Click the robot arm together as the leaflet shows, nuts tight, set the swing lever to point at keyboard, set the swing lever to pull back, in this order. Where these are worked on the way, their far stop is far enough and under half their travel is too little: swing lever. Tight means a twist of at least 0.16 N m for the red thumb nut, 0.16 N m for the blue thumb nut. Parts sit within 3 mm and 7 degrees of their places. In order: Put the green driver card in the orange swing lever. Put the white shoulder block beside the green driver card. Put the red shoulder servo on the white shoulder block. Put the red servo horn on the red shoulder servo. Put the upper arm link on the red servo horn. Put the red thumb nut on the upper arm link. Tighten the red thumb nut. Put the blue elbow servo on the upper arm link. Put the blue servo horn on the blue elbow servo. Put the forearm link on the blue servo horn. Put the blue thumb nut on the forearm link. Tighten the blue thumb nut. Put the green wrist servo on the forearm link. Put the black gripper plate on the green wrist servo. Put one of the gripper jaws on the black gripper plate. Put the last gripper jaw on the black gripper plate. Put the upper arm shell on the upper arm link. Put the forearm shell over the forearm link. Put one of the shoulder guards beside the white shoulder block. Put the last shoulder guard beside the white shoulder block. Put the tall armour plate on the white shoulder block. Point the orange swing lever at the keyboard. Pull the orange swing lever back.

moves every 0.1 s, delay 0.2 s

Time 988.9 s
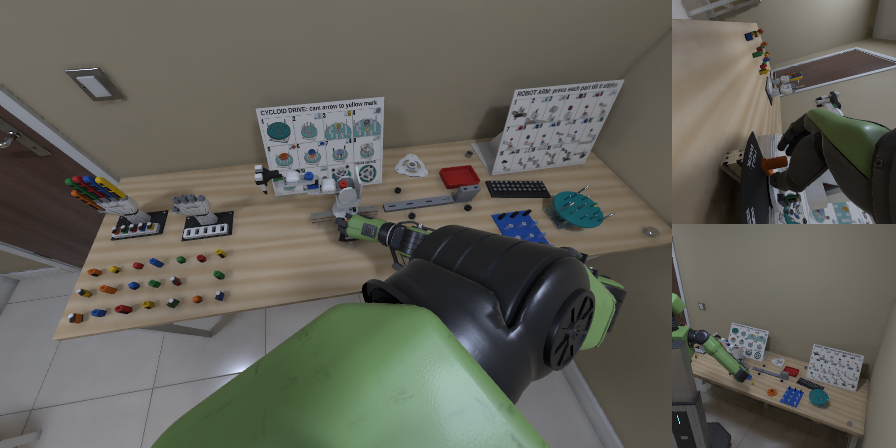C560 R512653338476570568405469498035t515522625i523571626m506572626r490540566e602597270 E465560

Rt500508500m500494500
Rt500508500i500494500m500494500
Rt500506500i500494500m500494500
Rt500506500i500494500m500494500
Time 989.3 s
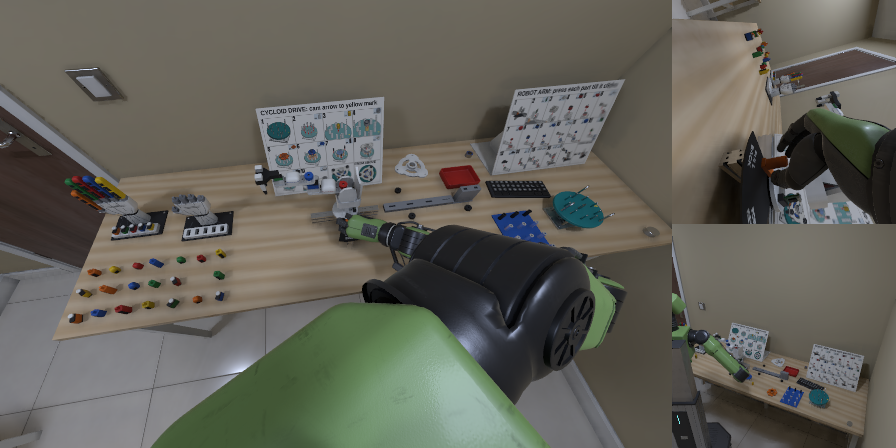C560 R512653338476570567405469498024t515528625i523567626m506567626r490540566e602597270 E465560

Rt500506499i500494499m500494499
Rt500501499i500494500m500493499
Ri500495500m500499499
Rt500504499i500500499m500498499
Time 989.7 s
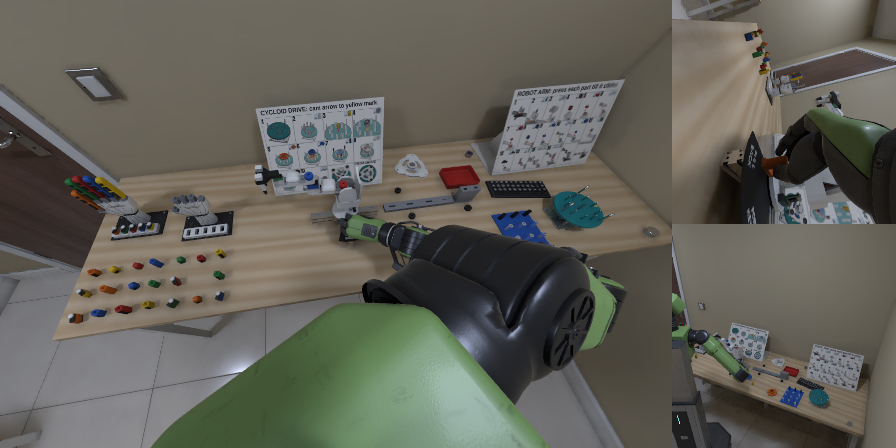C560 R512653338476570567405469498013t515533625i523560625m506561626r490540566e602597270 E465560

Rt501510498i500500499m500497498r500500499
R501500500500499499500t501511497i499499499m500495498r500500497
R503500501500496499500t501508498m500496498
R506500501500493498500m500495498r500500497
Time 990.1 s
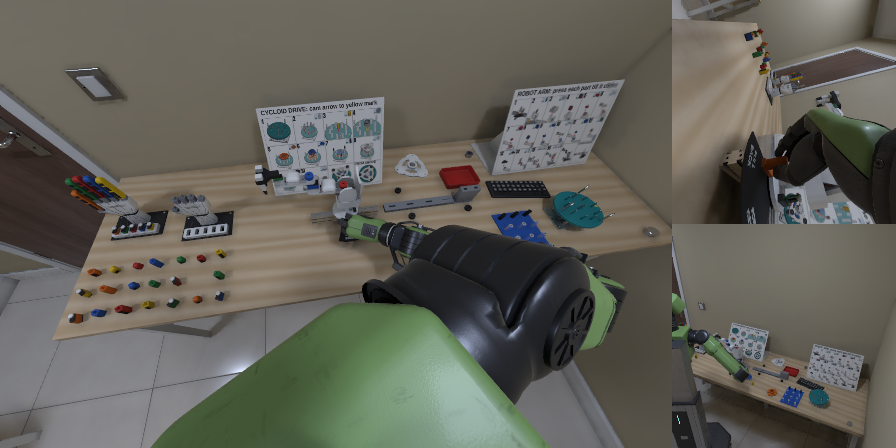C560 R512653338476570567405469498011t515534625i524559625m506561626r490540565e602596270 E465560

R508500502500492498500i500496499m500494498r500500497
R509500503501492498500
R509500503501492499500t500505499r500500497
R508500503501492499500i499497499r500501498
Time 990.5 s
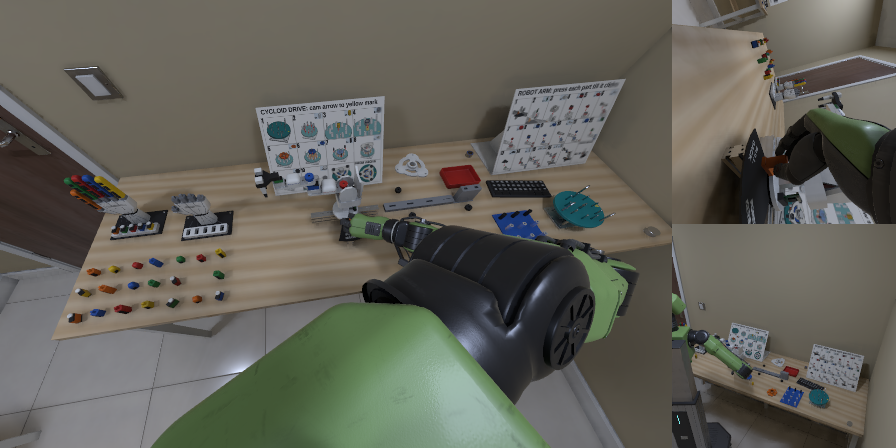C560 R514653339471571565405471489011t515535624i524560625m506561626r490540561e606589278 E465560

R508500504500493499500t500506498
R508500504500493499500t501507498i499498499r500501499
R508500504500494500500
R508500505500495501500
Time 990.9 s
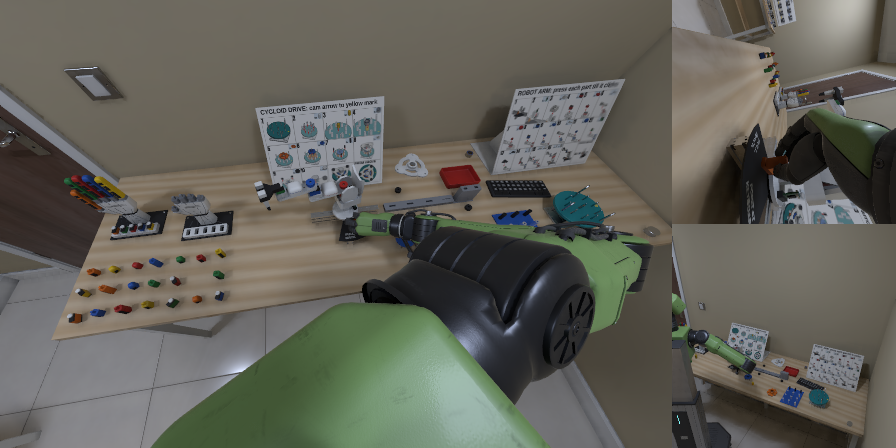C560 R517653340465571562406473478011t515534625i524559625m507561626r490541559e607582285 E465560

R508500505499496501500
R507500505499497502500t502508498
R507500506498498503500t502509497i500497499m499494497r500501499
R506500506498499503500t503510497r500501498
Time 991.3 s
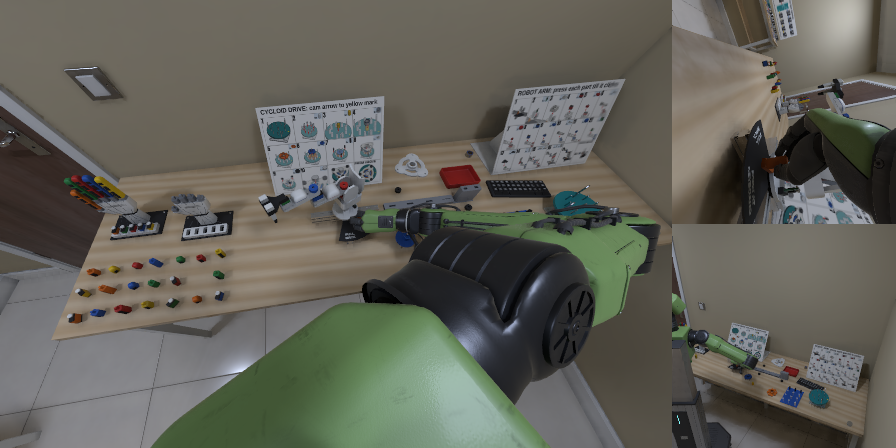C560 R520653342460571558408472471011t514534625i523558625m507561626r490542558e607579289 E465560

R506500506498500503500
R505500505498501503500
R504500504497501503500
R503500504497501503500
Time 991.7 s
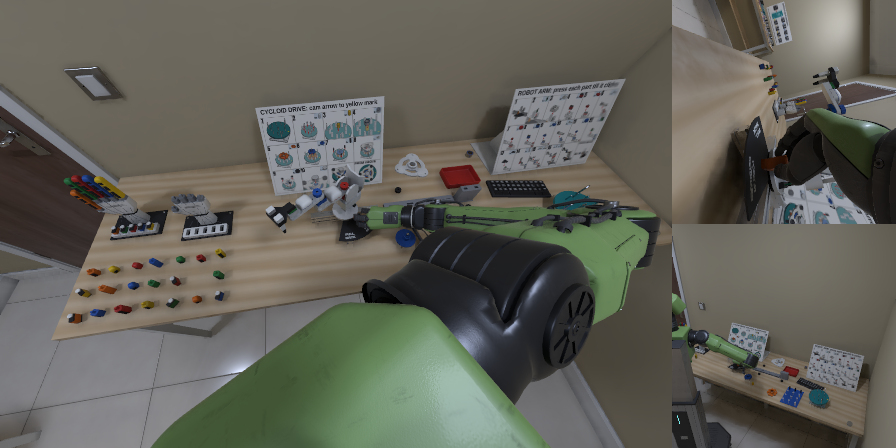C560 R523653344456570556410467471010t514535624i524558625m506561626r490543557e607579290 E465560

R503500503498501503500
R502500503499502502500
R501500501499501501500
Rt505509498r500501499
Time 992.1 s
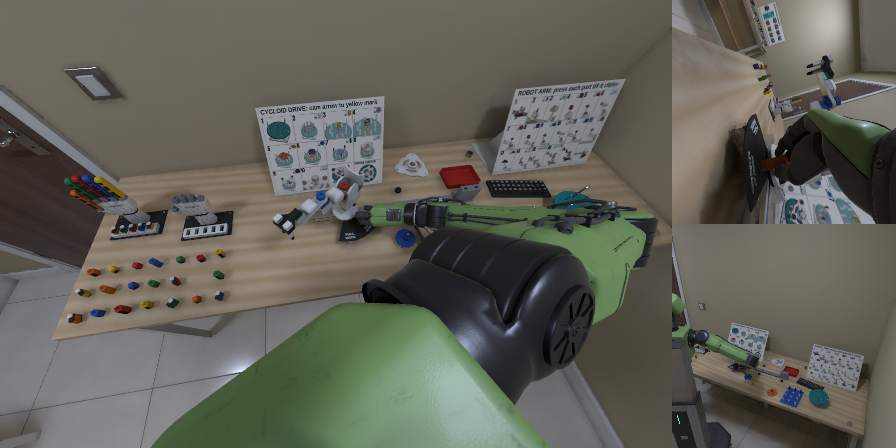C560 R524653345454570554411462473010t513535624i524559625m506561626r490543556e607580289 E465560

R500500500
hold
hold
hold
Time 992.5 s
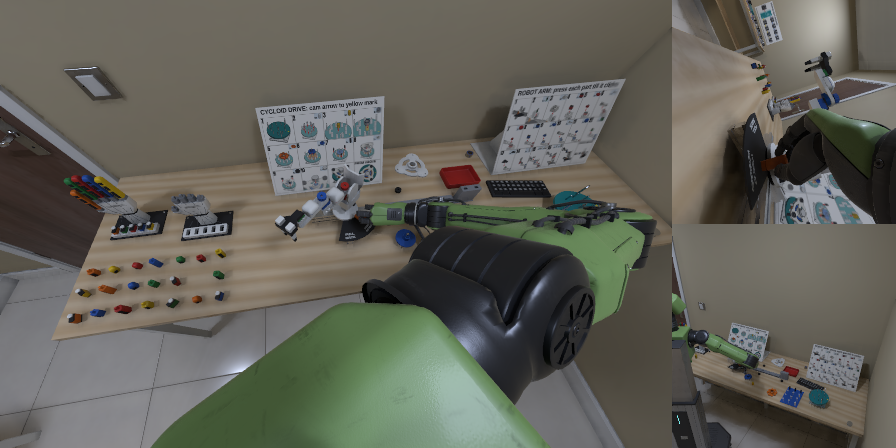C560 R524653346454571554411462474010t514535624i524559625m506561626r490544555e607580290 E465560

R497500497502500498500
R494500493504499496500
R492500492504499495500
R493500493503500496500
R494500494503501497500t504509497i498495498
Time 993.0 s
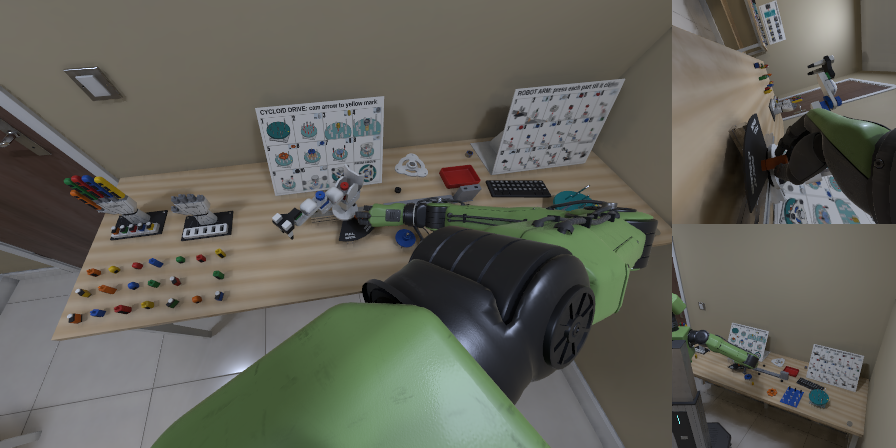C560 R522653344456570556410466472010t514535625i524559625m506560625r490544555e607579290 E465560

R494500494502501497500
R493500494501502497500
R492500494501503498500
R492500494501505499500t501508498i499493498
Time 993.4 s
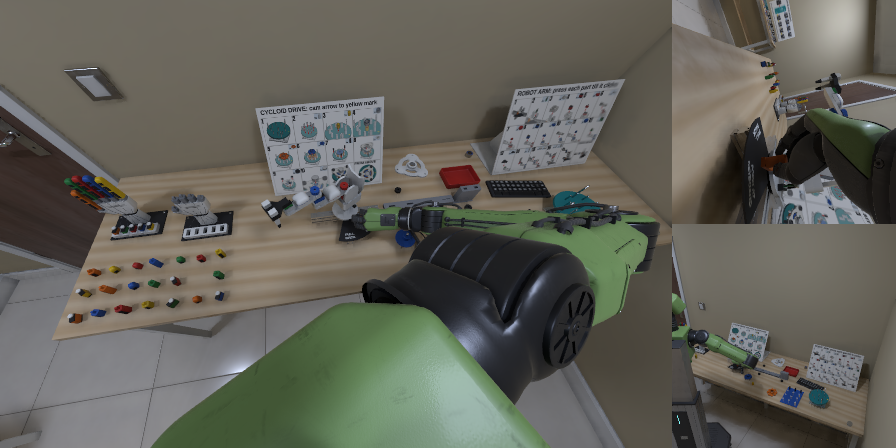C560 R520653342460570559408472472010t517535624i523560625m505560625r490544555e607580288 E465560

R493500495500506500500
R493500495500507501500
R492500495500507501500
R492501495500507501500
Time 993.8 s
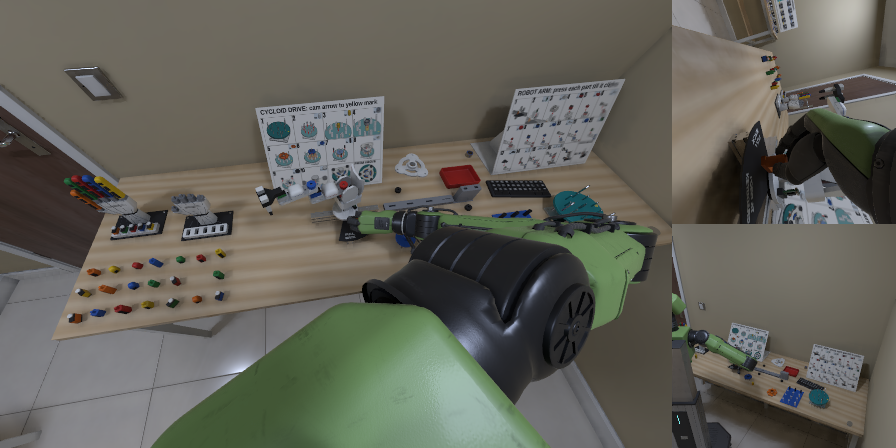C560 R517652340466571562406473479010t517536624i524561625m505559625r490544555e607584283 E465560

R492501496499507502500t499507498m501496498
R492500497499508502500
R493500497499507502500
R494501498500506502500
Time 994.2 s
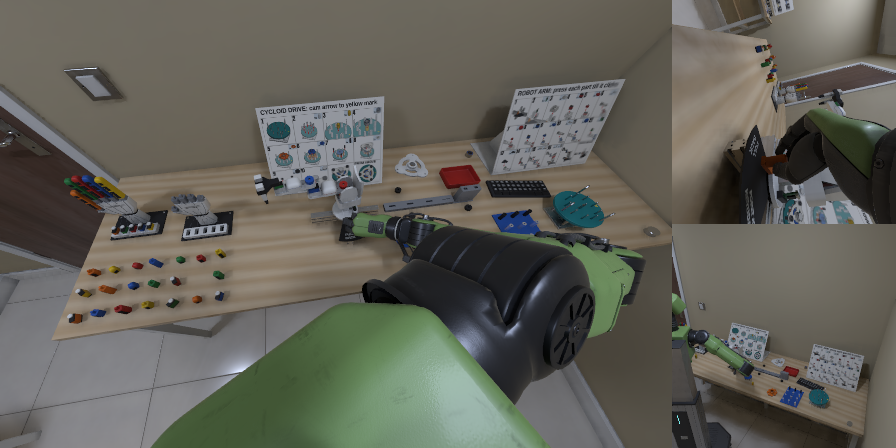C560 R514653339471570565405471489010t517536624i524560625m506560626r490544555e605591276 E465560

R495501498500505501500
R496500499500504501500
R496500499500503501500
hold
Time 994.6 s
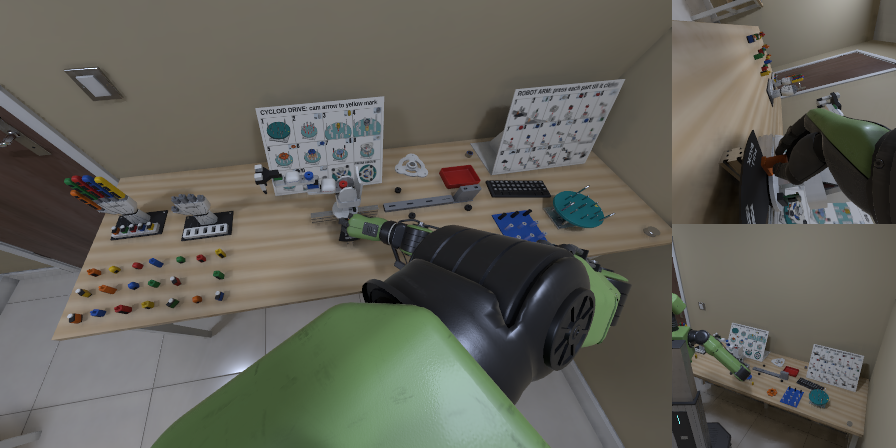C560 R512653338476570567405470498010t516535624i523559625m506561626r490544555e602596271 E465560

Rt500509498i499496499
hold
hold
Rt500505499i500499500m500498499
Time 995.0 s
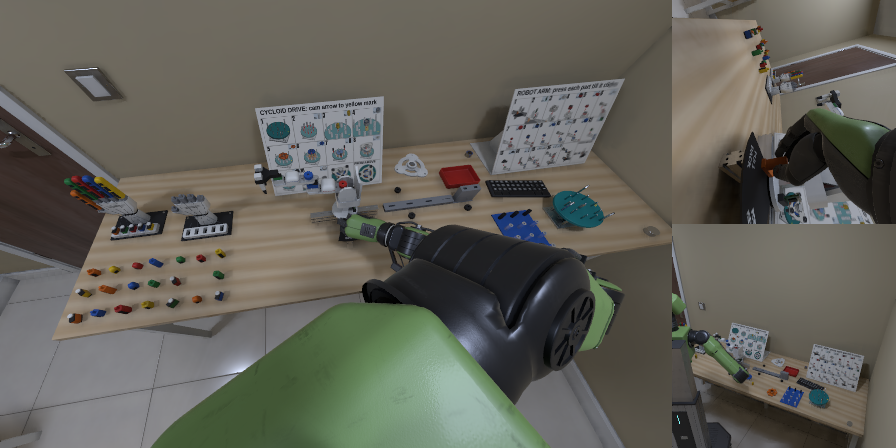C560 R511653338477570567405469500012t515532625i523558625m506561626r490544555e601598270 E465560

Rt501500500i501500500m499500500
Rt500499500i500502500m500502500
Rt500498500i500503500m500503500
Rt500497500i500504500m501504500
Rt500493499i500508500m500507500r500499502
Rt501490499i500510500m500508500r500499505
Rt500493500r500499505
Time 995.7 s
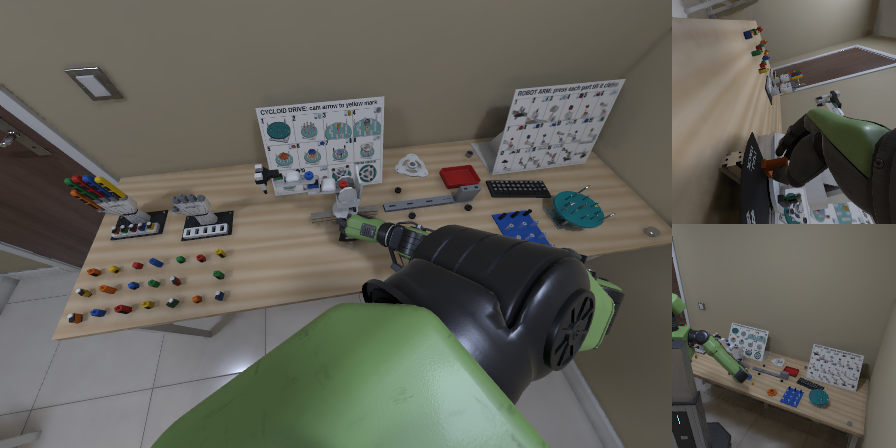C560 R511653338477570567405469500021t515528625i523563625m506565626r490543556e602598270 E465560

Rt500498500r500499505
Rr500499505
R500495501497499500500r500499504
R501487502491497499500r500499503
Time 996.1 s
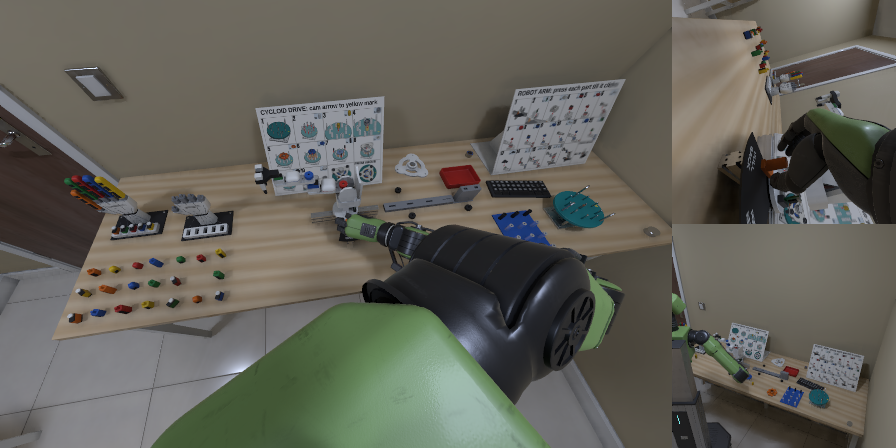C560 R511653338477570567405469500034t515522624i523570625m506571626r490542563e602597270 E465560

R500479502487496496500
R498474503486498492500i500501501
R494469501489500488500
R491465498493501487500
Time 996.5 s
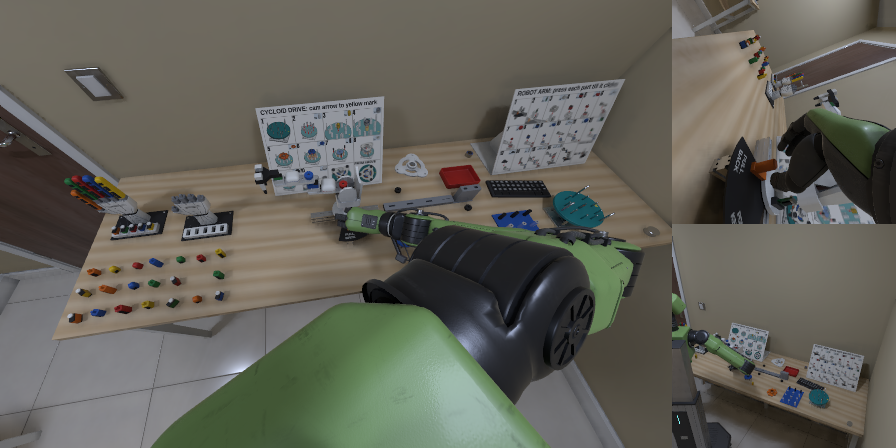C560 R511645338479581555403474500034t515522624i523571625m506571626r490541566e606581288 E465560

R489466495496499488500
R486470493495494491500
R484477490493490492500
R484483487491488492500
